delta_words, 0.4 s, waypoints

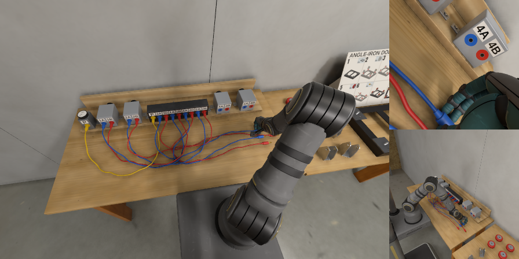R 312 690 483, 11 99 3, -1 -3 100, 13, tips 12 25 105, 20 51 105, 6 50 106. Base. Head -9 55. Camera 1553, 0 82 58, 100 0 0

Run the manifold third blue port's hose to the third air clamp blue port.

R left 3 up 23 away 1 ccw 7 close 13t501509497i500496500m500495498 B500500500 E500500
